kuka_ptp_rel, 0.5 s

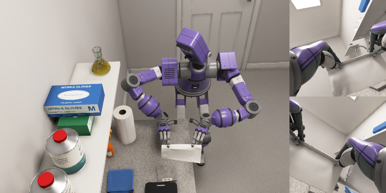R joints -32 129 30 122 -35 -77 140, 613 -216 132, 91 8 -41, 41 -1 91, 0, tips 15 38 126, 17 51 126, 6 45 63, -10 43 56. L joints 97 26 -86 108 -38 -61 107, 614 -77 132, 83 -42 -38, -41 1 -91, 0, tips 14 -39 126, 17 -52 126, 7 -44 67, -10 -41 60. Torso joints 377. Camera 1507 -228 1342, -73 -7 -68, -3 100 -7

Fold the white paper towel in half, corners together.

; hold
